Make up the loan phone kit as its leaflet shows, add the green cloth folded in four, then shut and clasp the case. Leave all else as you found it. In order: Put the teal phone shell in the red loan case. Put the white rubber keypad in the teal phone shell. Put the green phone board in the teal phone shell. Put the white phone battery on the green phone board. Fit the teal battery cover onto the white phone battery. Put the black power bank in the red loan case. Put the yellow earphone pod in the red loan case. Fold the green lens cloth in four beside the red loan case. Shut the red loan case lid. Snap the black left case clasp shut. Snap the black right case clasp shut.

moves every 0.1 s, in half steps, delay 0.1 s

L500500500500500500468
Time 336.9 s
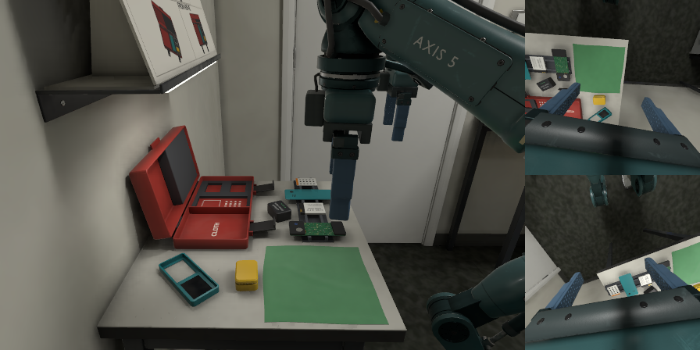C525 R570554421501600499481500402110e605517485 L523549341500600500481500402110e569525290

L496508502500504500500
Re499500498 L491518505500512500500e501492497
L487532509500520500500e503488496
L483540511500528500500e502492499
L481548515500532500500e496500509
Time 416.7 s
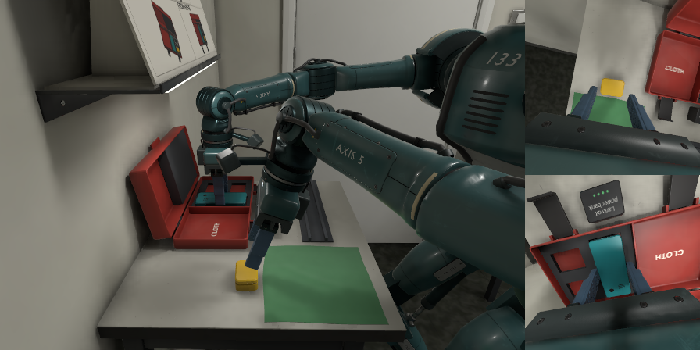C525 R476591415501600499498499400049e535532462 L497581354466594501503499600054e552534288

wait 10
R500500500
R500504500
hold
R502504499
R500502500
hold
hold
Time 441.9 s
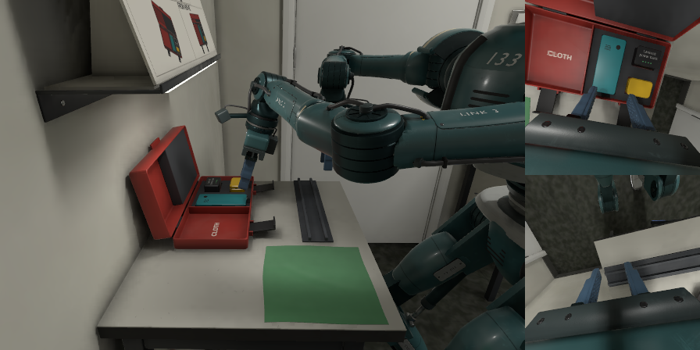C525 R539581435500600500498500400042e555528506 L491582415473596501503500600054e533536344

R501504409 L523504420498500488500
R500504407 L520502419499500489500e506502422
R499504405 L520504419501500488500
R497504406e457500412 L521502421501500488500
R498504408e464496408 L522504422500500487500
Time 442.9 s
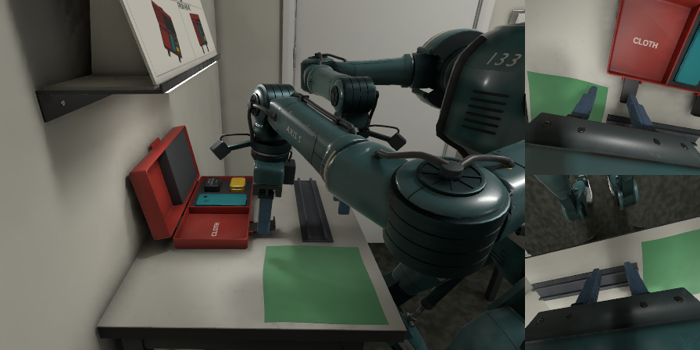C525 R538583387501600500498500400042e535529459 L502583374493600501504500600054e541539306

R498506408 L524510421499500489500
R498504408 L521522434498500492500
R498504408 L517534448500500496500
R497514415 L515538465
R497526431 L510532476
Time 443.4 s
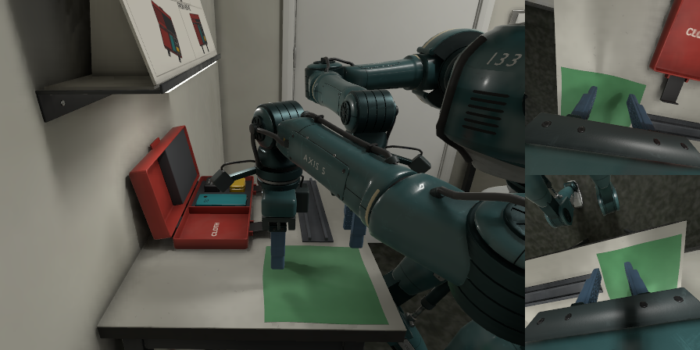C525 R538585363502600500497500400042e537530436 L507588357500600501503499600054e549541294

R497532452 L506518490
R496530471 L503506496
R497520486
hold
hold
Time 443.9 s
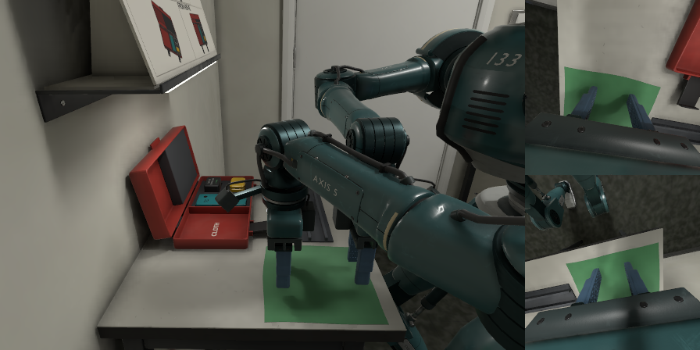C525 R538591353501600500497500400042e539533428 L509592355500600501504499600054e550542293

R500500500
hold
hold
R498506501 L500504500500500500494
R499512503 L500508500
R499514503 L497510499500500500494
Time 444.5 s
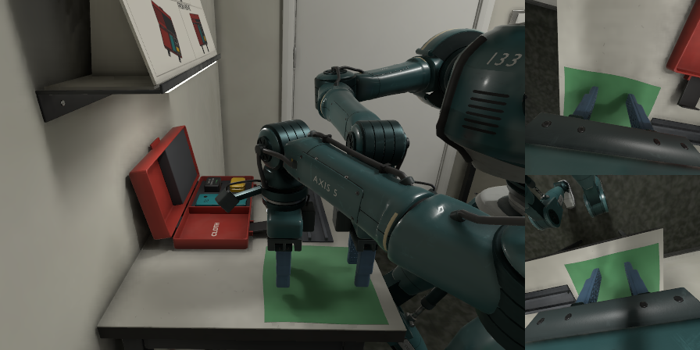C525 R537593353501600500497500400042e539534429 L509592355500600501503499600048e550543293

R501512502 L497508499500500500494
R500508500 L500506500
R500506500 L500506500
hold
hold
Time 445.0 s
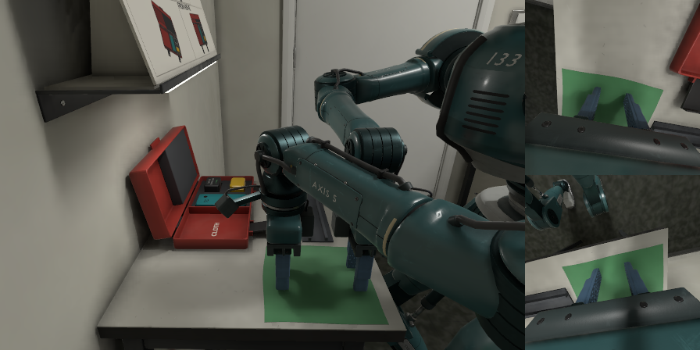C525 R537595354501600500497500400042e539535429 L508594355500600501503499600042e551543293

hold
R500502500 L500500500
R500504500 L500504500
R500506500 L500506500
R500506500 L500508500
R500506500 L500506500
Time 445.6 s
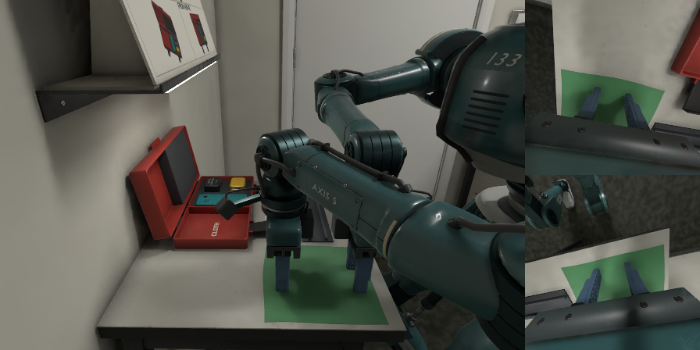C525 R537595354501600499497500400042e539535429 L508595355500600501503499600042e551544293

R500508500 L500508500
hold
R500506500
hold
hold
R500506500500500500497 L500508500500500500497
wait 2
R500506500500500500497 L500506500501500497497
hold
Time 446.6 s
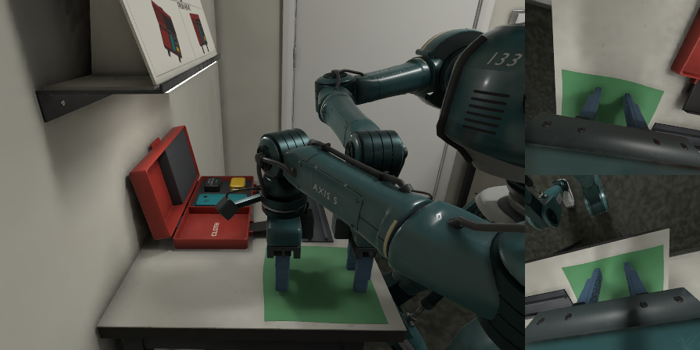C525 R537595354501600500497500400040e539535429 L508595355499600500503500600040e551544293

R500506500500500500497 L500508500500500500497
hold
R500506500500500500497 L500506500500500500497
hold
R500506500500500500497 L502508499500500500497
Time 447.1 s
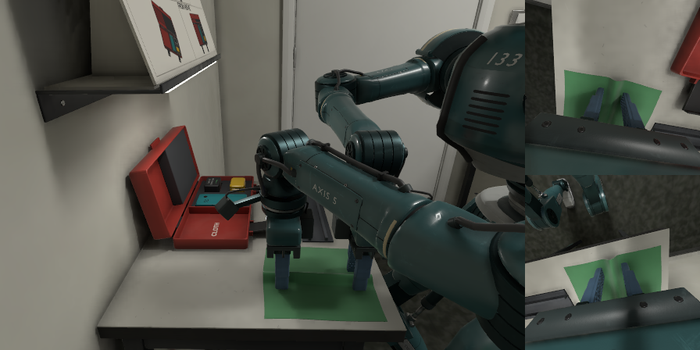C525 R537595354501600500497500400032e539535429 L508595355500600500503500600032e550544293

hold
R500506500500500500497 L502506499499500498497
hold
R500506500500500500497 L500508500502500499497
hold
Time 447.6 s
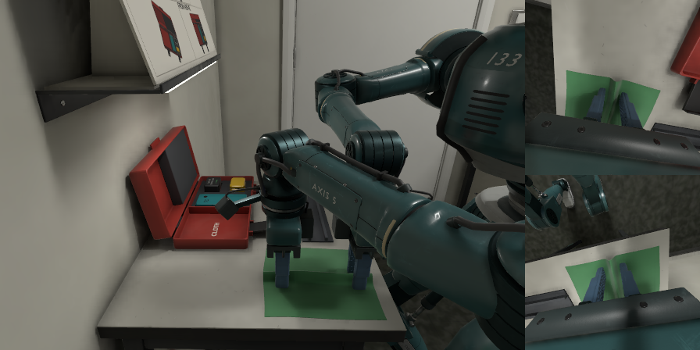C525 R537595354501600500497500400024e539535429 L508595355500600500503500600024e551544293

R500506500500500500497 L499508498500500500497
hold
R500506500500500500497 L500508500499500498497
L500506500
R500506500499500498497 L500506500500500500497
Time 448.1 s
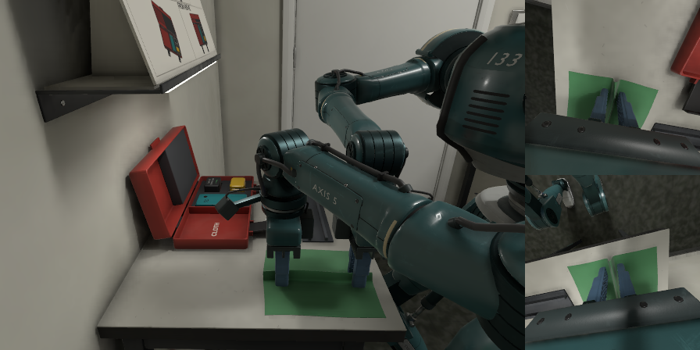C525 R537595354501600500497500400019e539535429 L508595355500600500503500600018e550544293

hold
R500506500500500500497 L502508499500500500497
hold
R500506500500500500497 L501508497500500500497
hold
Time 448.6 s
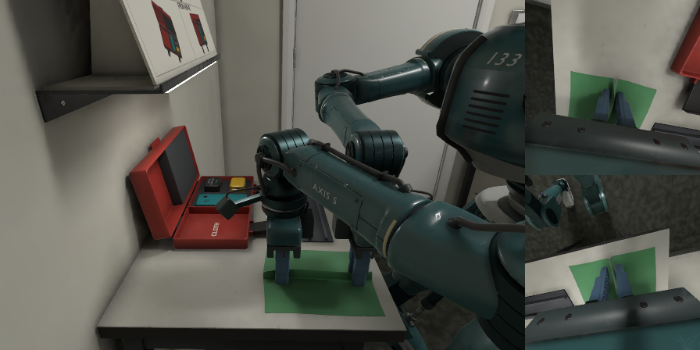C525 R537595354501600499497499400011e539535429 L508595355500600500503500600010e551544293

R500506500500500500497 L500508500499500498497
hold
R500506500500500500497 L500508500502500499497
hold
L501506497500500500500
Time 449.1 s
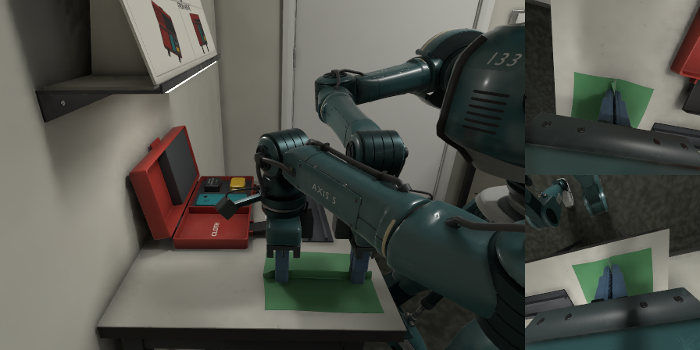C525 R538595353501600499497499400002e539535429 L508595355500600501503499600002e551544293

hold
L501508497
L499508498499500498507
hold
hold
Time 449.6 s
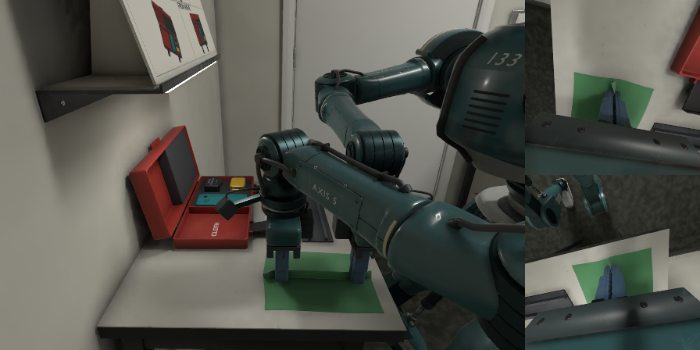C525 R538595353501600499497499400002e539535429 L508595355500600501504499600002e550544293

R500508500
hold
R500506500
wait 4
L501506497
hold
L499508498
hold
hold
hold
R500508500
hold
R500506500
hold
hold
hold
R500500500502500499497 L501500497500500500504
R500494500 L501494497
R500484500 L500482500
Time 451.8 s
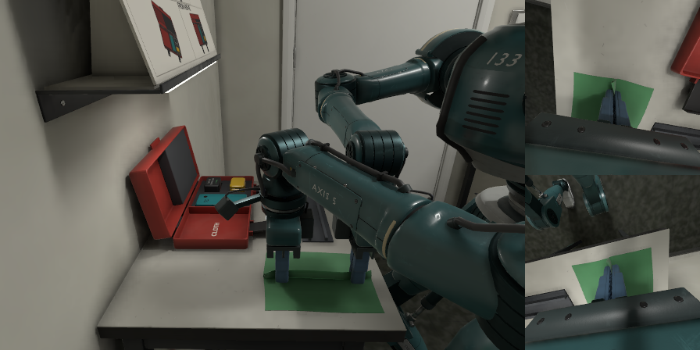C525 R537595353501600500497500400002e539535428 L508595355500600501504499600002e551544293

R503474501499500498504 L501474502
R500470500497500499500 L500472500498500501500
R497472495496500500500 L500472496494498501500
R497472490491500500500 L498472492488498499500
R498472488484500500500 L499472489484500500500
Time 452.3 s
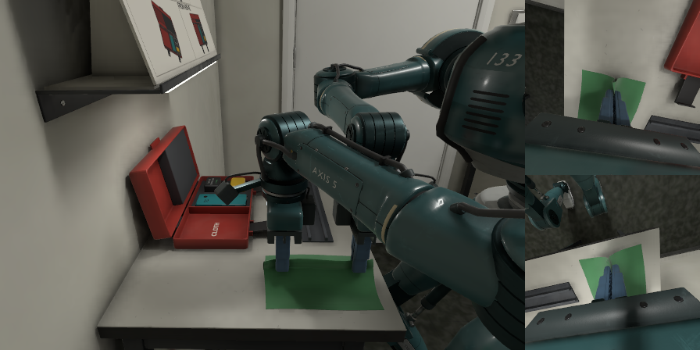C525 R537588353501600497497497400002e539532429 L508587354500600497503503600002e549540294

R499470485479500500500 L500474487479500500500
R499472485479500500500 L501472486479500500500e484468513
R499474482480500501500 L500474484479500500500e488458507
R499478482480500501500 L499476482480500501500e489454506
R500480479479500500500 L499480482480500501500e490456507
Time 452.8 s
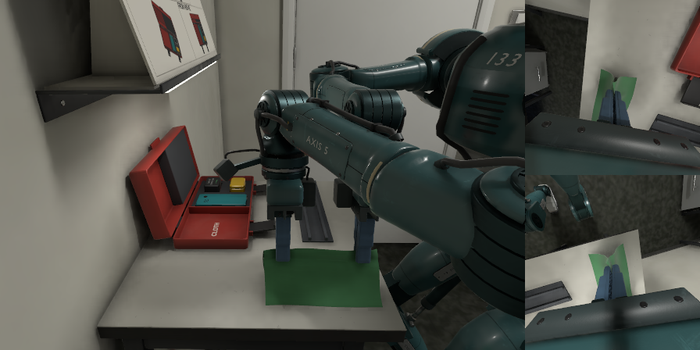C525 R537581348501598479497479402002e537531435 L508581350499598479503521598002e545532297

R499484482479500500500 L501482481479500500500e489454513
R499486482479500500500 L499486480479500500500e491460512
R500488479480500501500e498504508 L499488480479500500500e491462514
R499492478480500501500e499516512 L500490479479500500500e493462513
R500492479479500500500 L500492479480500501500e494460514
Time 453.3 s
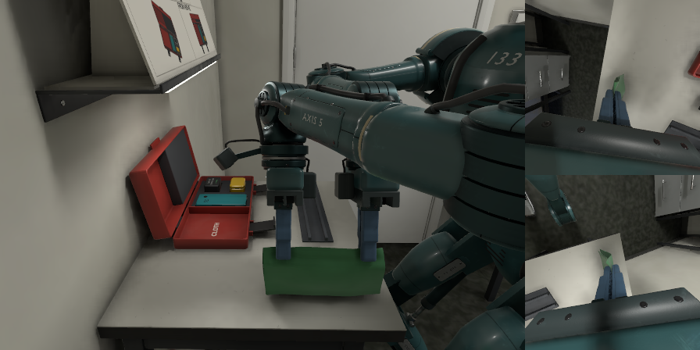C525 R537577344500593464498464407002e536533438 L508577346499593463503537593002e544523299

R499490480479500500500 L499490480480500501500e493462517
R499490482480500501500 L500490479479500500500e495466516
R499492482482500501500 L500490479482500501500e495472516
R500494484484500500500 L499492482484500500500e499476510
R501494486487500500500 L500494487487500500500e499478510
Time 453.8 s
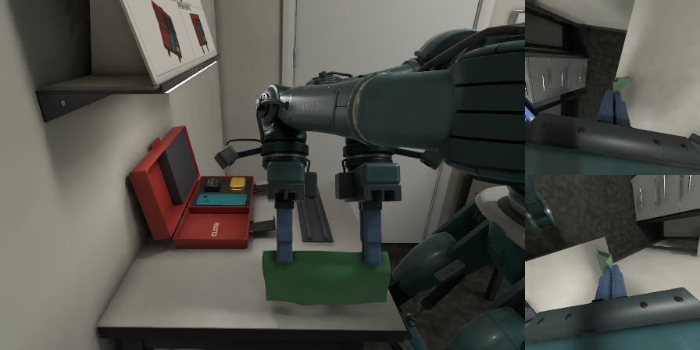C525 R537575338500585447498447415002e536538442 L508575340498585447503553585002e542513304

R501496488489500501500 L500496491489500501500e499480510
L500498496
R499498498497500499500
L500500500
hold
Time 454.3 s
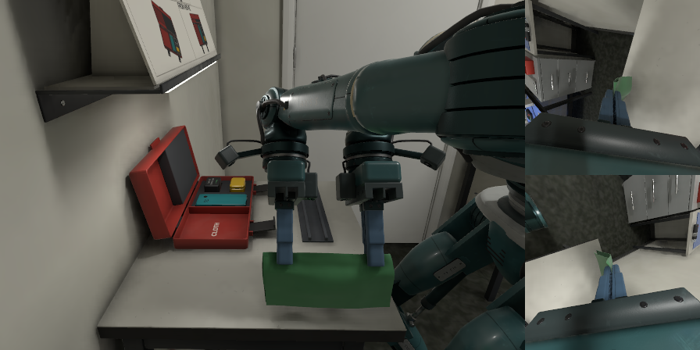C525 R537574337500582443498443418002e537540443 L508574339498582443502557582002e542511305

hold
hold
hold
hold
R501506502 L501506502497500499500
R501510506498500501500 L501510506e494494514
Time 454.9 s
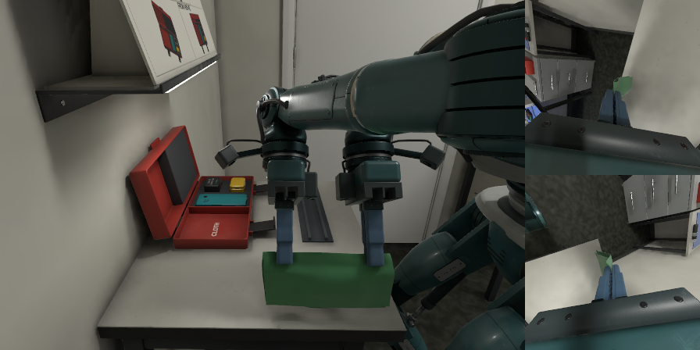C525 R537574337500582443498443418002e537540443 L508574339498582443502557582002e542511305

R499516512496500500500 L499518512496500500500e492488523
R500520513493500499500 L500520516496500500500e489494526
R501522518 L501522518496500500500e487504527
R501522520496500500500 L501522518496500500500
R501520520 L501520520
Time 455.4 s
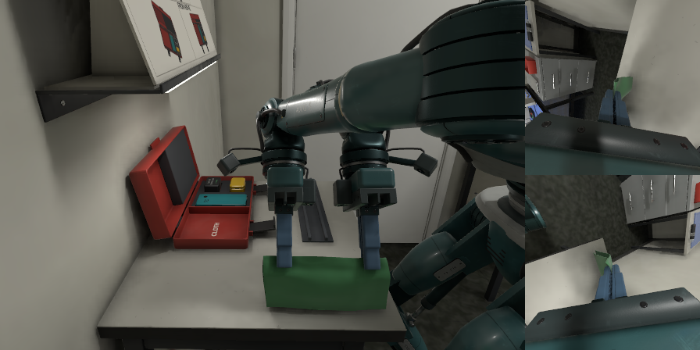C525 R537579340500580440498440420002e537544449 L508579342498580440502560580002e539510312

R501520520496500500500 L501518520497500499500
R500518521 L501518520497500499500
R500520521497500499500 L501518518496500500500
R500520521497500499500 L501518518
R500518521496500500500 L499518519496500502500
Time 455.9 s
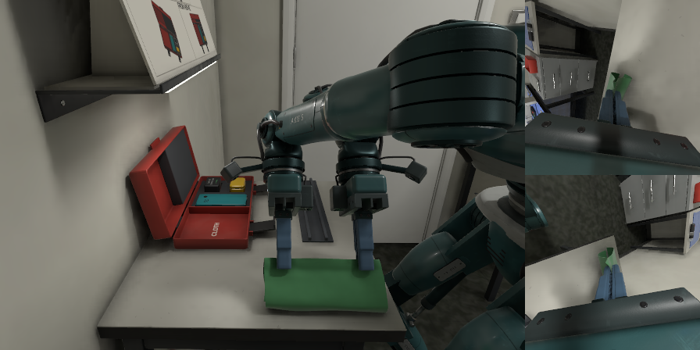C525 R537584346500578437497437422002e538548456 L509584347498578437503563578002e536514318

R500516521 L500516521
R500516521498500501500 L501516522497500499500
R501516520496500500500 L500518521497500499500
R500518521 L500518521496500500500
R501516520 L499516519
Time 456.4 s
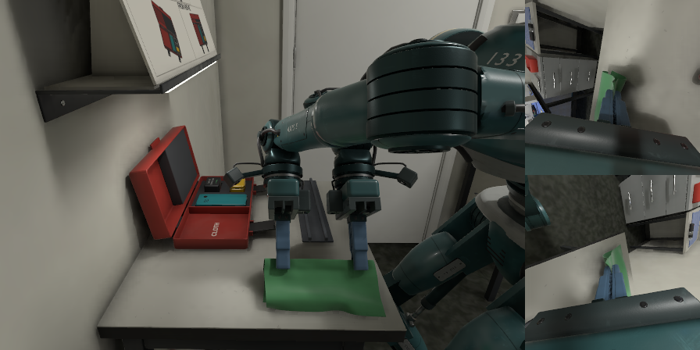C525 R537588351500576435497435424002e539552462 L508588352498576435502565576002e534517325

R500514516498500501500 L500516516
R502512512 L499512512498500501500
R501510511497500499500 L500508509
L501504506
hold
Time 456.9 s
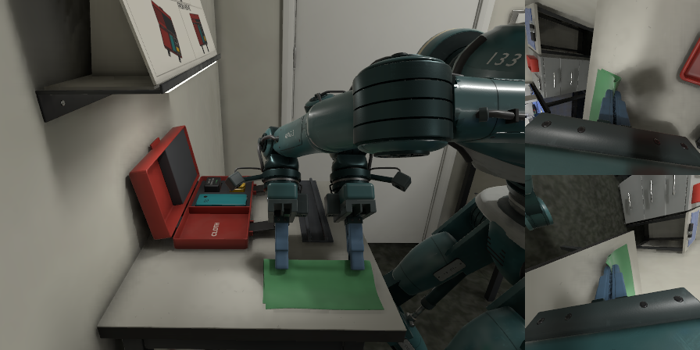C525 R537591355500574433498433426002e541554466 L508591356498575434502566575002e533520328

hold
hold
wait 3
R499500503503500501500 L499500503
R498500505504500500500 L500502504502500499500
R500500509504500500500 L499502507504500500500
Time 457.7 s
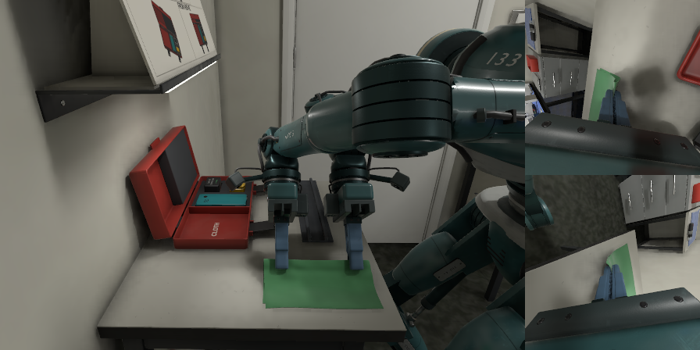C525 R537591355500575434498434425002e540553466 L508592356498575434502566575002e533520329

R500502509504500500500 L500500509506500499500
R500502509504500500500 L500500509506500499500
R500500504504500500500 L501500506504500500500
R499500503
hold
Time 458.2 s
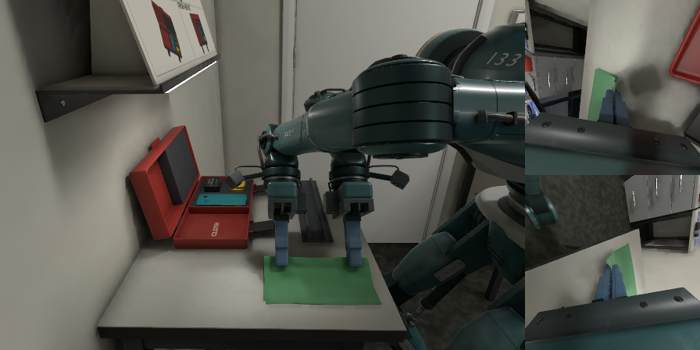C525 R537591357500578437498437422002e540552466 L509592358498578437502563578002e533520328

hold
hold
R500500500500500500514 L500498500500500500514
R500498500500500500512 L500498500500500500512
hold
hold
